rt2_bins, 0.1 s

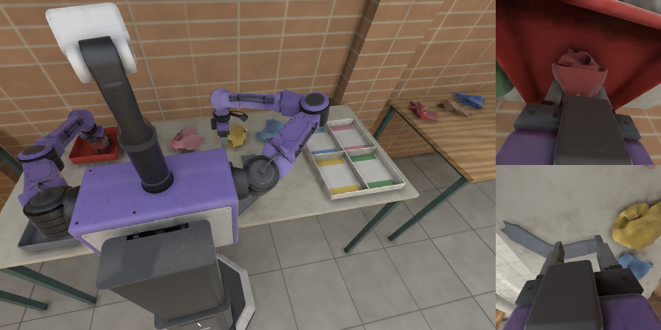R 436 -202 974, 0 0 -100, 100 -9 0, 60. L 701 396 826, 29 7 -96, 2 100 8, 48. Base. Camera -293 -111 1667, 63 -18 -76, -24 -97 3

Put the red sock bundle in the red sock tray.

0 128 128 128 128 128 128 91 128 128 128 128 128 128 94 128 128 128
